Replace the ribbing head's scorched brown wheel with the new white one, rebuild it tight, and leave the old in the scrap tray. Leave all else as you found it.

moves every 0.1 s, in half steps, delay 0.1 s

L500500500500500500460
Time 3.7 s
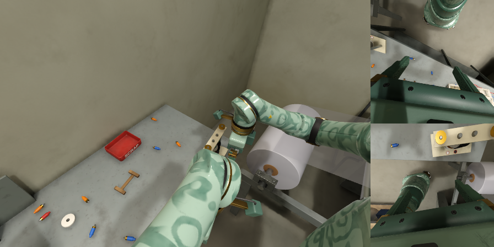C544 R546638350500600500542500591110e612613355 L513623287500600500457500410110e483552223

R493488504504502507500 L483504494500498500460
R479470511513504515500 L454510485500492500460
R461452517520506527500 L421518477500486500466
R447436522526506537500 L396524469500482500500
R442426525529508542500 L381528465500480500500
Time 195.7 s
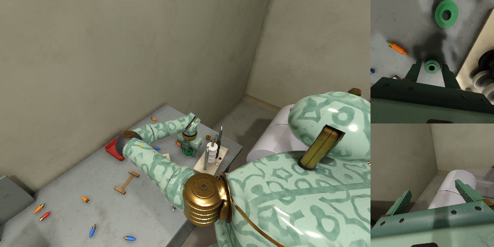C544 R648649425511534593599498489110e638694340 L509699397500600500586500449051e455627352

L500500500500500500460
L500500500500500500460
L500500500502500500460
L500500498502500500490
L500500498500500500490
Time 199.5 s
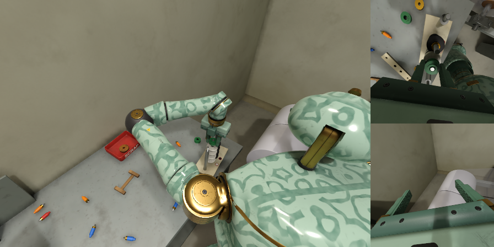C544 R648649425511534593599498489110e638694340 L534664383500600500585500447035e465611362

L500520500
L500508500
hold
hold
L500500500500500500516
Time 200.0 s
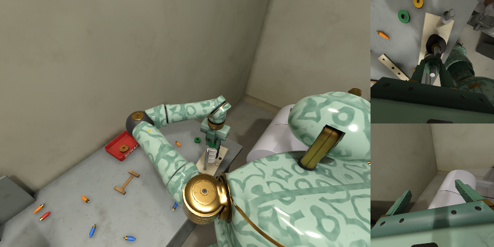C544 R648649425511534593599498489110e638694340 L534666383500600500585500447035e465612362

hold
hold
hold
L500484498
L500458500
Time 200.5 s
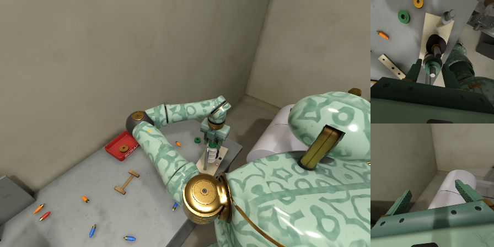C544 R648649425511534593599498489110e638694340 L534665384500600500585500447051e465612362

L499438504
L498430510
L489446528
L479480553
L471512577
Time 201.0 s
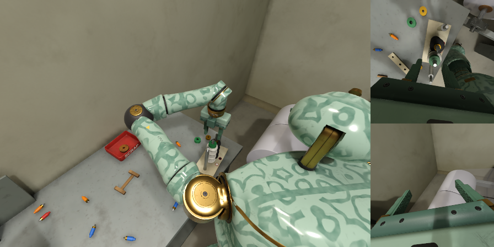C544 R648649424511534593599498489110e638694340 L532652390500600500585500447051e465604361

L465532594
L462550598502498500500
L463566592
L471584577
L478602556
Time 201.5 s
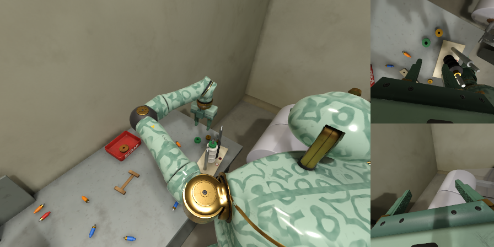C544 R648649425511534593599498489110e638694340 L524666414501600499586499448051e469611365

L486604534
L492592515
L497568503502500500500
L500546500
L500526500
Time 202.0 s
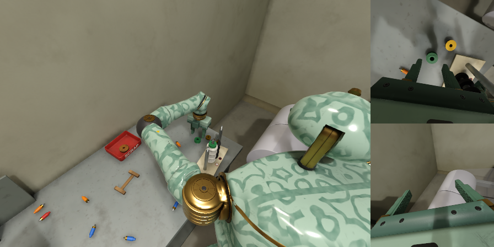C544 R648649425511534593599498489110e638694340 L522687419500600499585499448051e471622367

hold
hold
hold
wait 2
L500520498
L500540498
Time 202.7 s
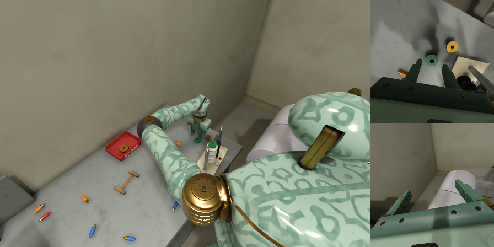C544 R648649425511534593599498489110e638694340 L522689419500600500585500448051e471624367

L500544498
L500532500
L500522498
L500512498
L500506498
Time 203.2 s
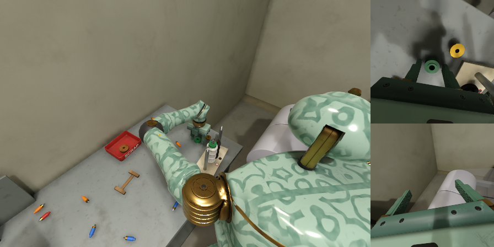C544 R648649425511534593599498489110e638694340 L522698419500600500585500448051e472629367

hold
hold
L500500500500500502460
L500500500500500502460
L500500500500500500465
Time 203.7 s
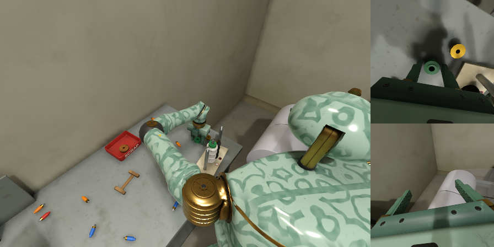C544 R648649425511534593599498489110e638694340 L522699418500600500585500448035e473628368

hold
hold
hold
L500472498
L500440498
L503406497
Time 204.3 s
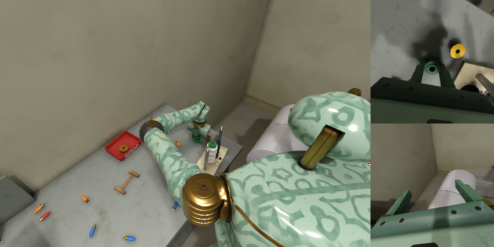C544 R648649425511534593599498489110e638694340 L522695419500600500585500448035e471625367

L508390492
L517382479
L525384465
L535392451
L546402439
